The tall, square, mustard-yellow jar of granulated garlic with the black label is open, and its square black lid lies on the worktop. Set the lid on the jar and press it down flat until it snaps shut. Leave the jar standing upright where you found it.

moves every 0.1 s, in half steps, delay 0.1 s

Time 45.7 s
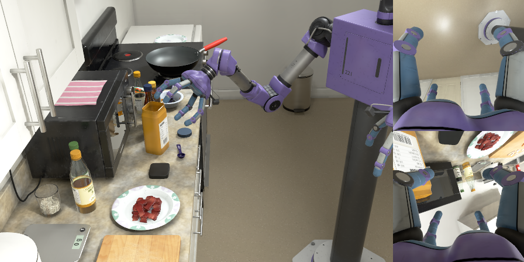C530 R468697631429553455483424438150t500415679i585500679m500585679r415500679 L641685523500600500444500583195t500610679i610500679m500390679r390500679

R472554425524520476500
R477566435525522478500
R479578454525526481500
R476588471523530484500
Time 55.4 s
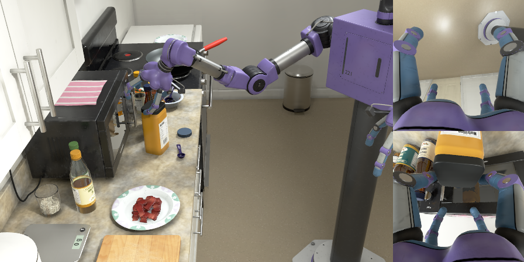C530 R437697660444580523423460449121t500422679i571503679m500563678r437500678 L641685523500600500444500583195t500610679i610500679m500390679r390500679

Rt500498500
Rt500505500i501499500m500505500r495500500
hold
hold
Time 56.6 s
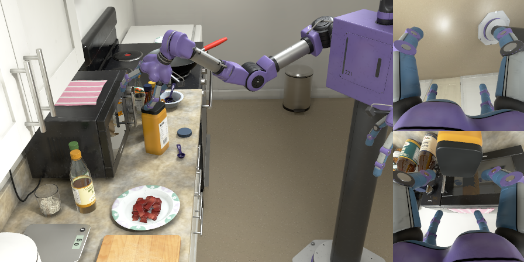C530 R437689660444580522423460450144t500418679i581500679m500581679r419500679 L641685523500600500444500583195t500610679i610500679m500390679r390500679

R502500501500502500500t500506500i495500500m500494500r506500500
R500500503497504500500t500512500i489500500m500488500r512500500
R500500503494506498500t500511500i489500500m500488500r512500500
R502502504495506497500t500507500i488500500m500488500r512500500
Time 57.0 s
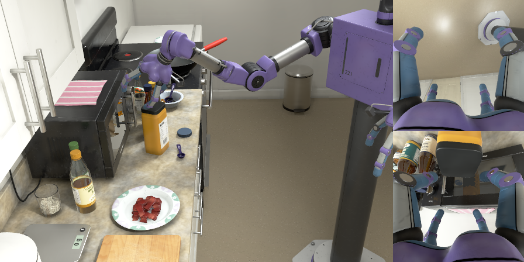C530 R437689660444580523423459452127t500427679i574500679m500573679r427500679 L641685523500600500444500583195t500610679i610500679m500390679r390500679

R506506502493506495500t500509500i488500500m500488500r512500500
R509510501495506494500t500511500i488500500m500488500r512500500
R507510500495502494500t500512500i488500500m500488500r512500500
R506508499496500495500t500512500i487500500m500488500r512500500
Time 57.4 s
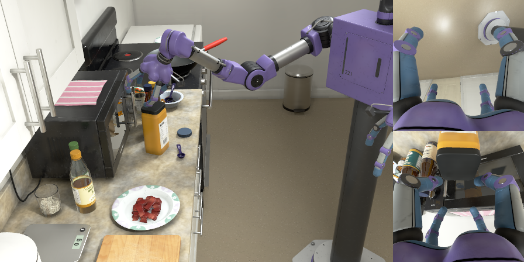C530 R439691661448583521419460457101t500439679i560500679m500559679r441500679 L641685523500600500444500583195t500610679i610500679m500390679r390500679

R506506499497500493500t500512500i487500500m500488500r512500500
R508508496t500512500i487500500m500488500r512500500
R508508496499500494500t500512500i487500500m500487500r513500500
R508508496497500493500t500512500i487500500m500487500r513500500
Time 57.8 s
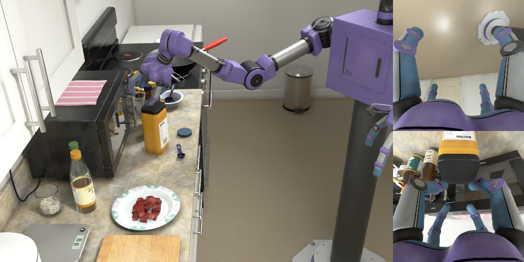C530 R440693660451585520418463457070t500455679i544500679m500544679r456500679 L641685523500600500444500583195t500610679i610500679m500390679r390500679

R507506497t500512500i487500500m500487500r513500500
R507506497498500496500t500512500i486500500m500487500r513500500
R508508496499500494500t500512499i486500499m500487499r513500499
R508506496497500493500t500513500i486500499m500486499r514500499
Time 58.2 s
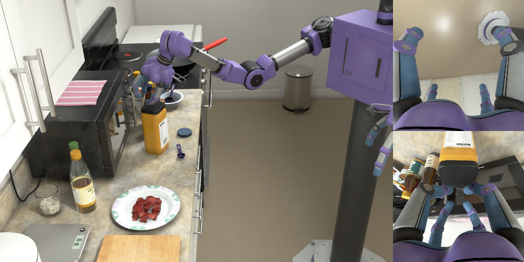C530 R442694659454587519416465458039t500470679i528500680m500529680r471500680 L641685523500600500444500583195t500610679i610500679m500390679r390500679

R508506496t500512500i487500499m500487499r513500499
R507506497498500496500t500510500i494500500m500494500r506500500
R511514495498500496500i495500500m500495500r505500500
R512518496t500503498i494500497m500495497r505500497
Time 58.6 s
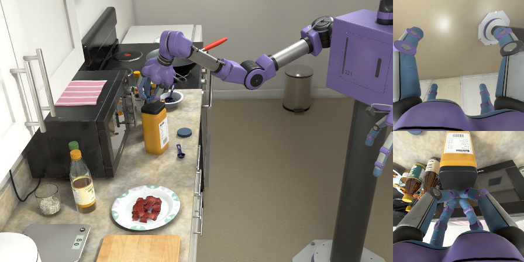C530 R444696658457589517415467458012t500485679i516500679m500516679r484500679 L641685523500600500444500583195t500610679i610500679m500390679r390500679

R511522498t500507496i486500493m500486493r514500493
R507522497t500500501i499500500m500499500r501500500
R506524499
R504524501i502500501
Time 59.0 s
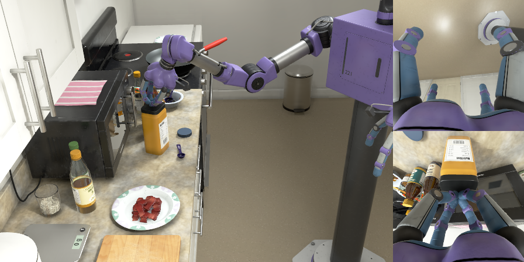C530 R446700658457589517415467458005t500488678i512500678m500513678r488500678 L641685523500600500444500583195t500610679i610500679m500390679r390500679

R503532500
R501538498t500496502
R500536497t500494503i502496501
Rt500492504i503494502
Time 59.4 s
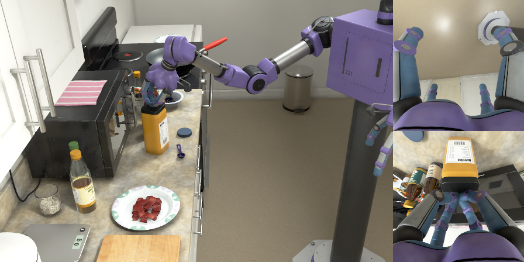C530 R447701658456588517415466459003t500493675i511504677m499515679r486502679 L641685523500600500444500583195t500610679i610500679m500390679r390500679

Rt500490505i504494503
Rt500489506i504493503
Rt500488507i505492504
Rt500487507i506491504
R498528496t500479507i513490504m501505500r494499500
R498492496t500460508i528490503m501517500r482499500
R501452496t500447505i545490501m501521498r474499500
R513420495502500504500t500445500i548496499m501534500r469499500
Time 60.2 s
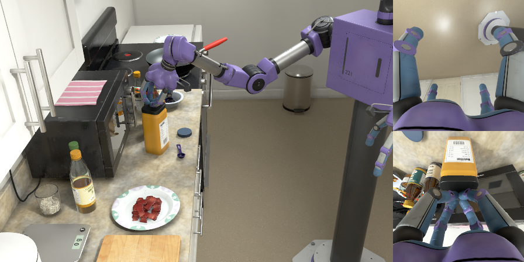C530 R446700658457589517415467458020t500481678i518497678m499520679r480501678 L641685523500600500444500583195t500610679i610500679m500390679r390500679

R527406489503500509500t500463494i535504499m500536501r464500501
R548414480505500511500t500491497i516506500m500528501r473500500
R564430474506500512500t500506501i504505501
R570454473506502512500
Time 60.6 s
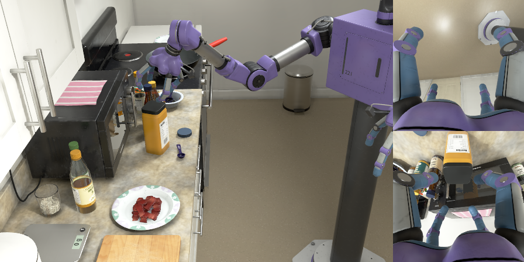C530 R452682655453586518417464457114t500426677i566497678m500559679r441500679 L641685523500600500444500583195t500610679i610500679m500390679r390500679

R562472475505502511500t500505501i499501500
R537488485
hold
hold
